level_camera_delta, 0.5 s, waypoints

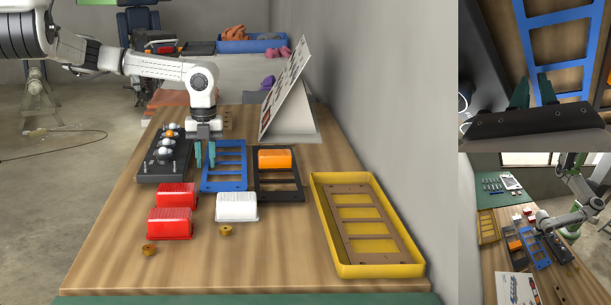R -75 511 1316, 1 100 -1, 100 -1 -1, 24. Base. Camera 533, -1 35 94, 100 3 0

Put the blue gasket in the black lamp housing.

R500501500500500500476 B500500500
